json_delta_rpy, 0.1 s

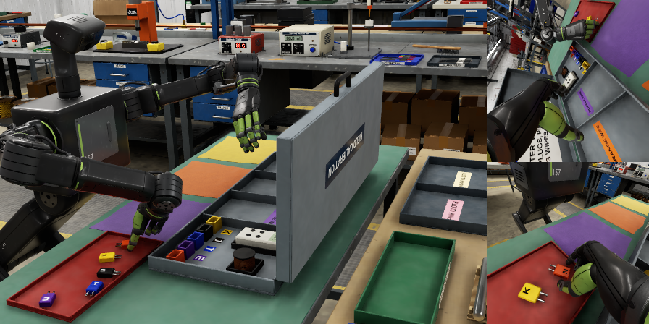R 348 -211 20, -41 -23 -88, -48 88 0, 23, tips 15 21 125, 15 73 125, 6 43 74, -10 40 67, -21 39 60. L 525 130 182, 41 1 -91, -2 100 1, 90, tips 15 6 124, 21 -99 126, 4 -100 126, -13 -100 122, -28 -100 105. Base. Camera 1185 -1250 679, -42 84 -34, 90 44 -5

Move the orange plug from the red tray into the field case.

{"right": {"position": {"x": -0.2, "y": 0.2, "z": -0.9}, "ring": {"ring_x": 0.0, "ring_y": 0.0, "ring_z": -1.1}, "little": {"little_x": -0.3, "little_y": 0.0, "little_z": -1.1}}}
